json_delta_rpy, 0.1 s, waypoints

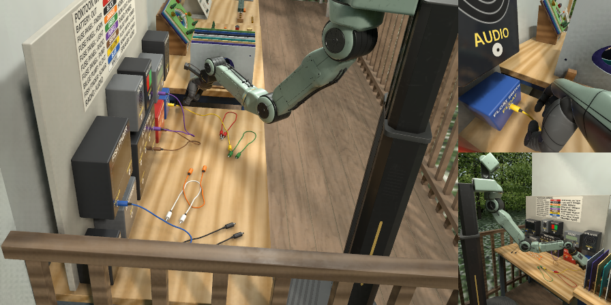R 701 -396 61, 38 28 -88, 32 -93 -16, 11, tips 22 35 129, 23 78 130, 8 53 89, -14 48 80. Base. Camera 80 1264 964, 20 -82 -54, -96 -28 6

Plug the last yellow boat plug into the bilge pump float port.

{"arm": {"position": {"x": -69.5, "y": 30.9, "z": 7.9}, "rotation": {"roll": -2.0, "pitch": -1.2, "yaw": 26.4}, "thumb": {"thumb_x": 0.1, "thumb_y": -0.4, "thumb_z": -0.1}, "index": {"index_x": 0.1, "index_y": 0.3, "index_z": 0.1}, "middle": {"middle_x": 0.0, "middle_y": 0.1, "middle_z": 0.1}, "ring": {"ring_x": 0.0, "ring_y": 0.0, "ring_z": 0.1}}, "base": {"forward": 0.1, "left": 0.0, "turn_left": 0.0}}
